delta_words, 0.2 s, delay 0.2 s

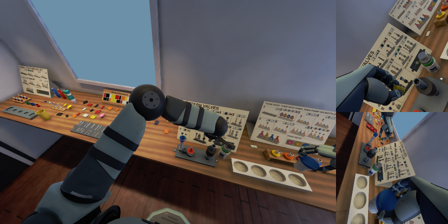R 577 463 184, 0 100 0, -53 0 85, 46, tips 13 11 104, 18 69 105, 4 70 105, -11 63 102. L 226 516 332, 0 100 0, -49 0 -87, 6, tips 13 -30 104, 19 -49 105, 5 -47 106, -8 -36 47. Base. Head 16 44. Camera 752, 0 70 72, 100 0 0

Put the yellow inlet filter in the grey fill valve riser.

R right 1 close 15t501521496i499488498m500491498r500499500 L right 36 down 27 near 10 cw 1 close 6t501489496i499507498m500505498r500501501 B500500500
